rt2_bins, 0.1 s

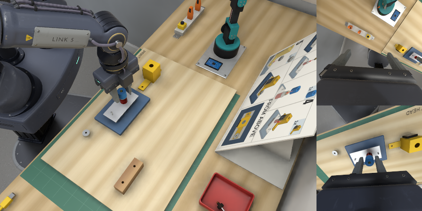R 405 -119 846, 0 0 -100, 56 83 0, 35. L 512 253 1021, 0 0 -100, 0 -100 0, 110. Base. Camera 604 -531 1459, -12 53 -84, 98 19 -2

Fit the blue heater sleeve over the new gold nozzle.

0 128 128 128 128 128 128 122 128 128 128 128 128 128 0 128 128 128
